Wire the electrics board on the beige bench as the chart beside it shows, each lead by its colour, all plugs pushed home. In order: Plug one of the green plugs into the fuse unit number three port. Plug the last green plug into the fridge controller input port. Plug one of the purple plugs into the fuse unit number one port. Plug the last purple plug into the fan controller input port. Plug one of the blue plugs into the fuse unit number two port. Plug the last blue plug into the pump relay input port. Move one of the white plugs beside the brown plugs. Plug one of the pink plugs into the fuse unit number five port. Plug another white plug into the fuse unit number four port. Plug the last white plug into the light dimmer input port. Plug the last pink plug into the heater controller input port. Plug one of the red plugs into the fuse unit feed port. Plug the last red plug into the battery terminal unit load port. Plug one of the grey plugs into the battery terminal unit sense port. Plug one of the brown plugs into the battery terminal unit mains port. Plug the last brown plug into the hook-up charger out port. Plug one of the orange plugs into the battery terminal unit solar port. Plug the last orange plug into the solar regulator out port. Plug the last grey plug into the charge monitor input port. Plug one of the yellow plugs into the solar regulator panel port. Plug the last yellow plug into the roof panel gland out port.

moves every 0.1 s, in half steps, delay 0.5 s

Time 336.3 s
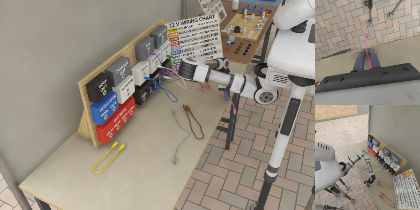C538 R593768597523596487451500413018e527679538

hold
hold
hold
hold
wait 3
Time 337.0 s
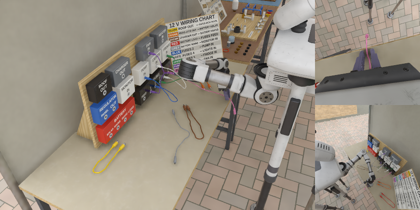C538 R593768597523596487451500413018e527679538

hold
hold
R500490500
R500478500
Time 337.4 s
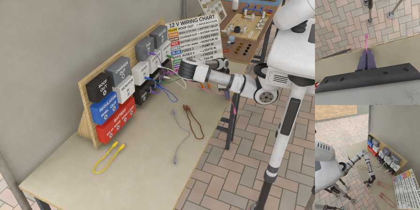C538 R593768597523596487451500413003e527679538

R500464497500502500500e499490488
R500456497499502498500
R500454497499502496500
R499454498498504497500
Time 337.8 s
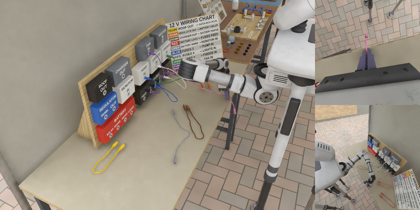C538 R593768597523596487451500413003e527679538

R497452500
R497450500499502498500
R498450497499504496500
R495454496498506497500
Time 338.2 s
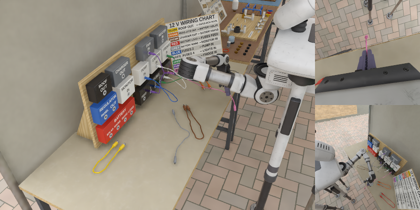C538 R593760596524596487451500413003e526677536

R488466491499514498500
R481480484499524498500
R476490481499530498500
R474496479499532498500
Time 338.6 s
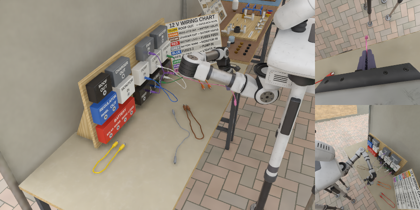C538 R592749596525596485448500414003e527672533

R476496478497532500500
R476496478497530500500
R476496478497530500500
R476496478499530498500
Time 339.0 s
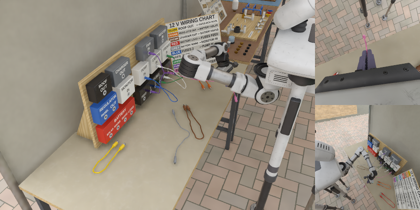C538 R589743593524595481438500422003e527671530

R476496481499532498500
R474496479497532500500
R472502479498530501500
R470508480500530500500
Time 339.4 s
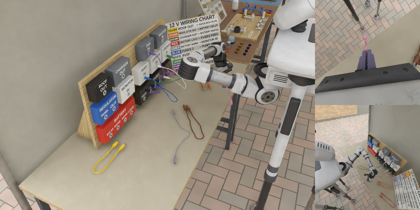C538 R584742589520595475421500438003e526672527

R468512481500532500500
R466514481498532501500
R466514481498530501500
R468514481500530500500
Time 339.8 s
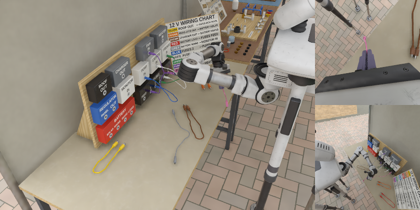C538 R578741584514594469409500459003e526673525

R468518484500530500500
R472524489501528502500
R484534502501520502500e495524506
R498540514500512500500
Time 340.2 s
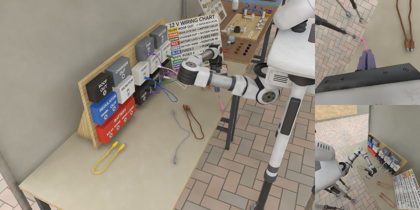C538 R570744580505594466401500484003e525675521

R504544522500508500500
R504544525
R505542526503504500500
R506538528504502499500
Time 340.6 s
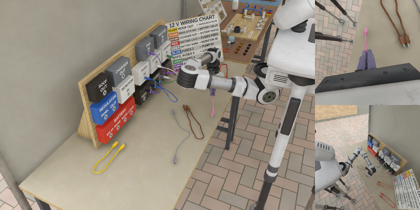C538 R565749578499594467400500503003e524679519

R506536531507502500500
R504536532508500501500
R506530528507500500500
R506522521506500498500
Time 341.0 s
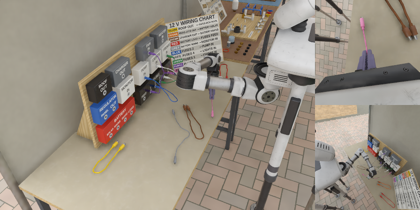C538 R565758582497594466400500507003e523683524

R501510512504500499500
hold
hold
hold
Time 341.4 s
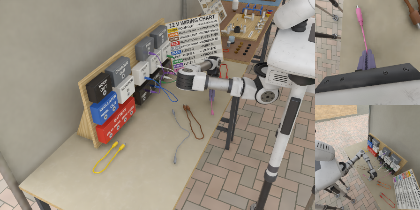C538 R567766589497596471400500508003e523689531

hold
R502500499500500500521
hold
R500500500
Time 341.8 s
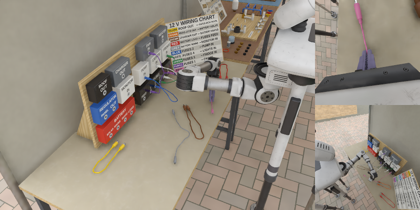C538 R567768591498596473400500508003e523690531

hold
hold
hold
R501496502
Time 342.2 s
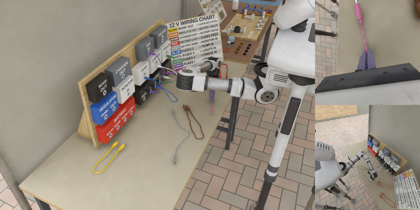C538 R567768591498596473400500508003e523690531

R501486504
R500474507
R500464507498500501500
R499464496494500502500
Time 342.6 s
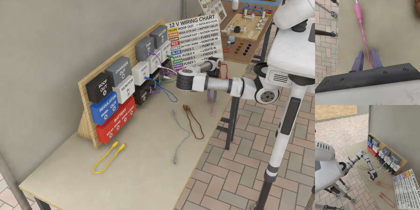C538 R567768591498596473400500508024e523690531

R500476473488498501500
R499488456483498500500
R499492448480498500500
R499492448481498502500
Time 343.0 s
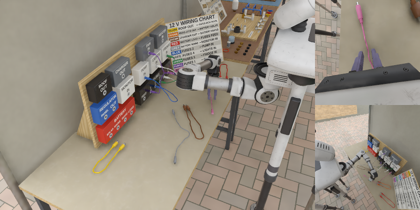C538 R567764592498596473400500508024e524688531

R498492447483498500500
R498494454483498500500
R498496464486498501500
R499498476e505484496
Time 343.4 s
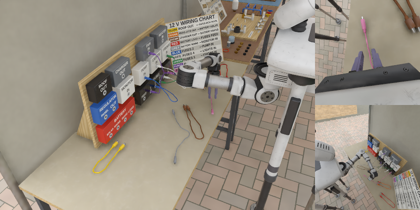C538 R567759585497593464400500507024e524684531

R499498488497500500500
hold
hold
hold
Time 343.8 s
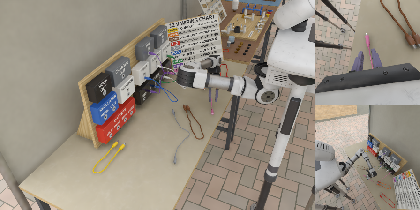C538 R567758575497588453400500506024e524682528

hold
hold
R500504497
R500506493
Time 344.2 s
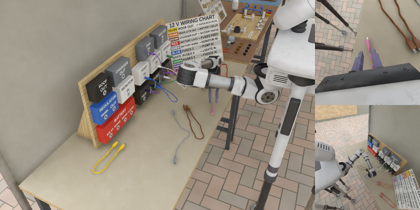C538 R566757573497587451400500506024e524680527

R498506491
R498504491
R498506491498502501500
R498506491
R498506491
R497504490
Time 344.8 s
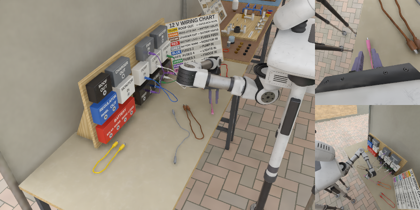C538 R566758572497587451400500506024e524680527

R497504490499502498500
R498506491
R500506493
R498506491
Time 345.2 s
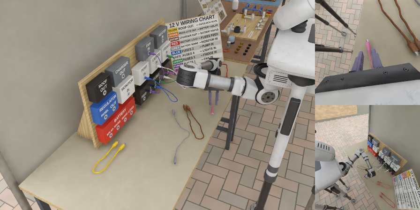C538 R566759570496586450400499507024e524681526

R498506491500502500500
R498506491
R498506491
R498506491
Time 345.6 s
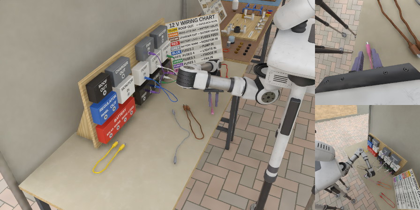C538 R566760568496586450400500508024e524681524

R498506491500502500500
R498506491
R498508494
R499510498
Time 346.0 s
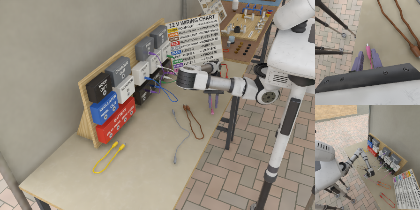C538 R565762566496586450400500508024e524681523

R500510500
R502510499
R500510500
R501510502
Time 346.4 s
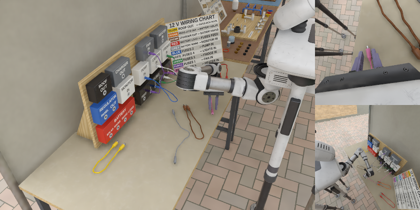C538 R565763564495586450400500509024e523682521

R501508502
hold
R498502501
R500502500
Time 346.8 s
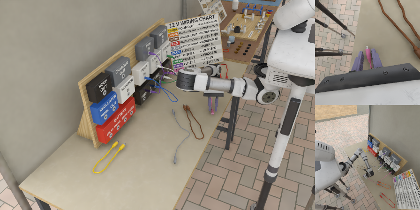C538 R565765564495586450400500509024e523683521

R500504500
hold
hold
R500502500
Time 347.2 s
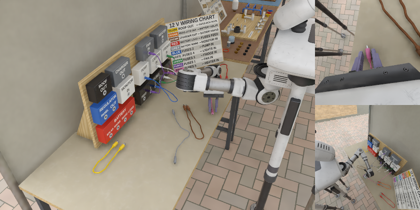C538 R565767564495586450400500509024e523684522

hold
R500502500
R500502500
R500502500
R500502500
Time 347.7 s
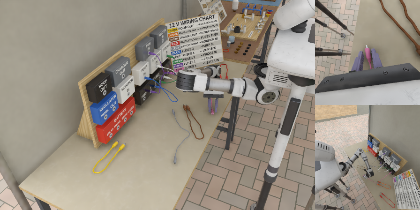C538 R565767564495586450400500509024e523684522

R500504500
R500500500
hold
hold
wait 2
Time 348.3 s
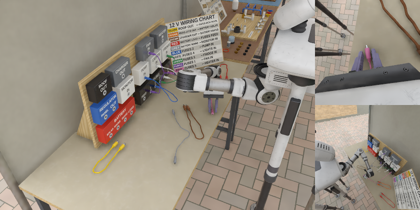C538 R565768564495586450400500509024e523685522

hold
R500500500500500500476
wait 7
R498486501500504500500
R496468505500506500500
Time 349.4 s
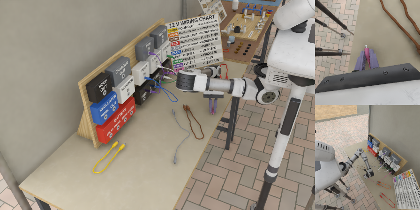C538 R565768564495586450400500509013e523685522

R496448508500508500500
R496434511500512500500
R495430514501514502500
R495430516500516500500
R498432521500520500500
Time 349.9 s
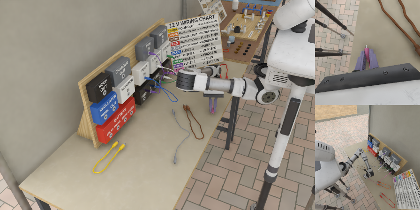C538 R565766564494586450401500511012e523684522

R500434527500524500500
R501436532502526499500
R501436532502528499500
R501438532500528500500
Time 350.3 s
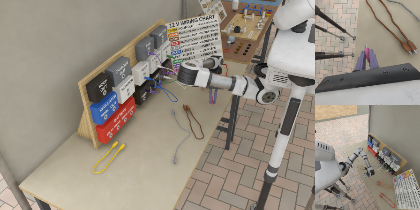C538 R564752567490587451402499520012e525676522

R502438533500528500500
R502438533500526500500
R504438532502526499500
R501436532502528499500
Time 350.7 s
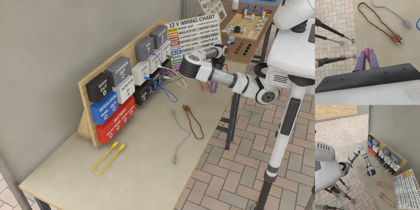C538 R564737573482587455407500537012e527668524

R503436530500528500500
R503436530500526500500
R504438532500528500500e515474514
R498438531500530500500e520464507
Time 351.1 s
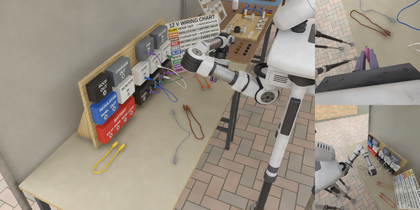C538 R565722581472588461418500558012e531661529

R493440530500530500500e523460498
R486448528500532500500e520466493
R481456524501532502500e513476490
R480458523500534503500e508482491
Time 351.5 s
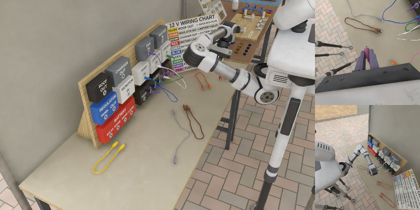C538 R565709587466588467430500572012e533657532

R479460526500534503500
R479458526498534501500e505492494
R479458526498532501500
R480456527501532502500
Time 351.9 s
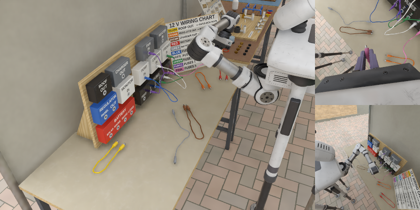C538 R563696594459588477452500587012e538649532

R480456527501534502500
R480458527500534503500
R479460528500534503500
R476464531501532502500
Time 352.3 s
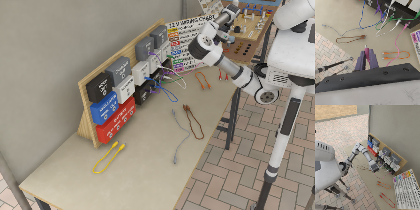C538 R559688599454587486472500596012e539647531

R468470531500532500500
R456488535500530500500
R447504540500528500500
R441512542500526500500
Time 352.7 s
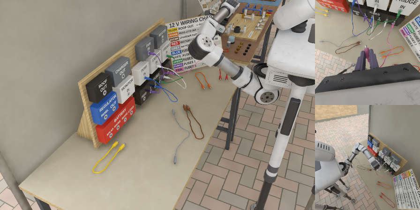C538 R555679605450587498497500600012e539647530

R441512542502526499500
R441512542502526499500
R441512542500524500500
R443518540500518500500
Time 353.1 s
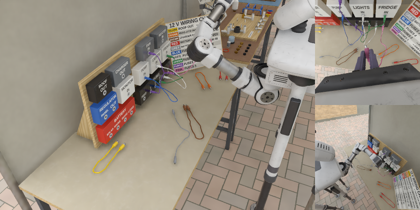C538 R547674612452587510520500598012e537649529

R445526536500512500500
R447532532500506500500
R447536530
R446538528
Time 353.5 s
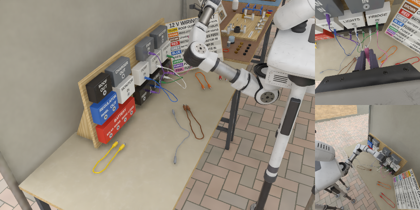C538 R534677621455588519539500592012e533655529

R449536528
R458528524
R470520517
R483510508
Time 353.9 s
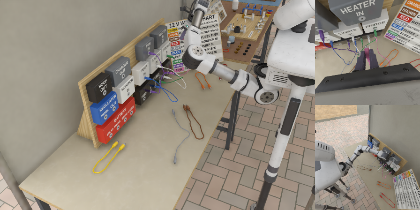C538 R522683629457588521546500589012e532660532

hold
hold
hold
hold
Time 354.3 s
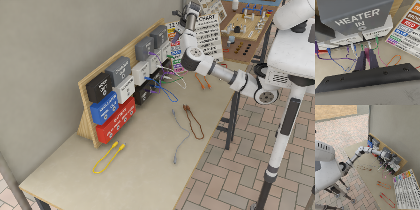C538 R512690635457588521546500589012e530665536

R497500502
R494500505
R489500506
R489500506e498508507
R491500504
R491500504
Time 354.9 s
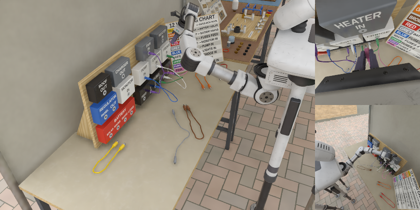C538 R511691635457588522546500589012e530665536

R491500504
R491500504
R491500504
R489500506
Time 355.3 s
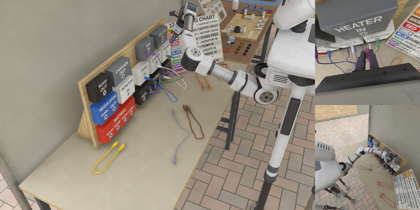C538 R509691636457588522546500589012e530666537

R489500506
R489500506
R491500504
hold
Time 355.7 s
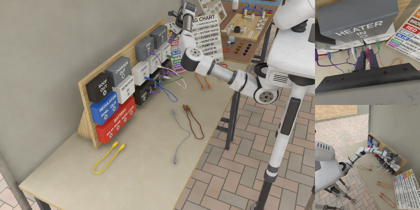C538 R507691637457588522546500589012e530667538

R498500501
hold
hold
hold
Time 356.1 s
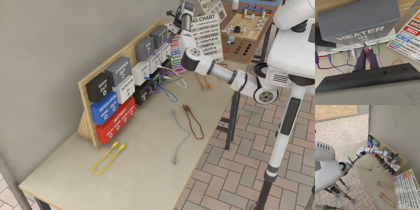C538 R505691638457588522545500589012e531667540

R498502501
R497502502
R496502501499500498500
R496500501
R496500501500500497500
hold
R496500501499500498500
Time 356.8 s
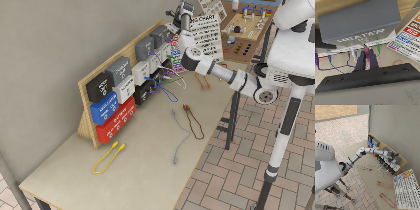C538 R504691639457588522546500589012e531667540

R496500501
R497500502499500498500
R496500501
R497500502
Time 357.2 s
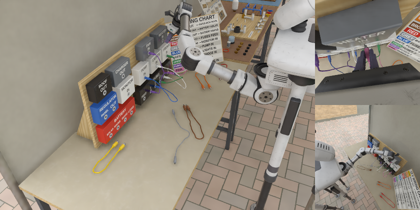C538 R503691639458588522545500589012e531667541

hold
R498500501
R497500500
R496500501
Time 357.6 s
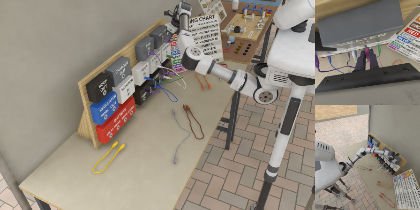C538 R502691640459589521546500589012e531667542

hold
hold
R498500501
hold
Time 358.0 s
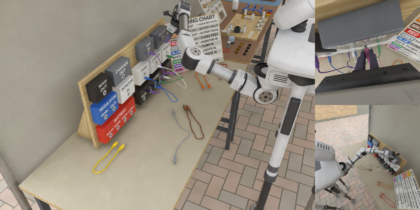C538 R501691640459589521546500589012e531667542

R497500502
hold
R500500500
hold
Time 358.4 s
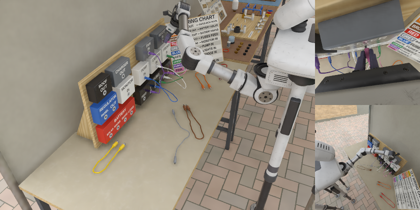C538 R501691640459589521546500589012e531667542

hold
hold
hold
hold
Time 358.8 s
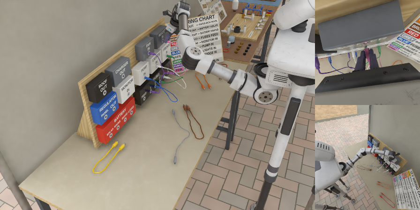C538 R501691640459589521545500589012e531667543

hold
R497502502
R492502503
R489502506
R489502506
R489502506
hold
R489502506
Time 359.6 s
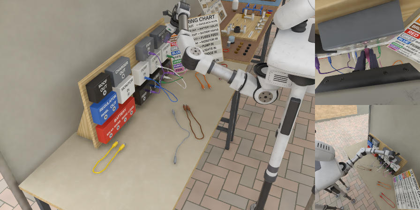C538 R501691640459589521546500589012e531667543

hold
R489502506
R491502504
R491502504
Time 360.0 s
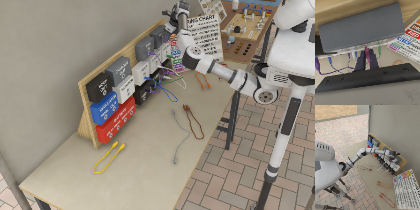C538 R500691641460589520546500589012e532667544

R489502506
hold
R489502506
R489502506
